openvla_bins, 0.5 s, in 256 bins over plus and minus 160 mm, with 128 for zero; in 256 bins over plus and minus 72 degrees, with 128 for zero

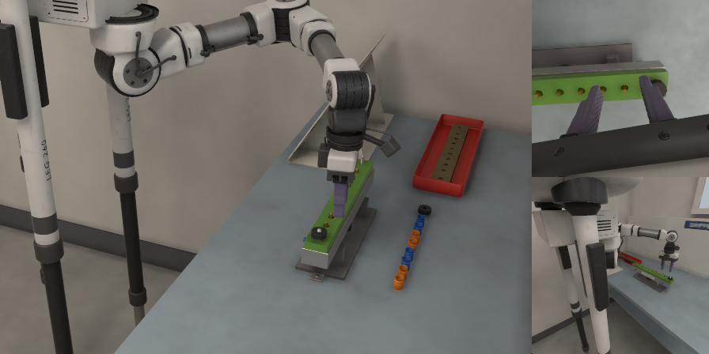R 138 49 1274, -1 89 47, -20 45 -87, 46. Base. Camera 797, 3 -88 -47

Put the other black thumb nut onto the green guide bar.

164 111 162 130 38 80 106 128 128 128
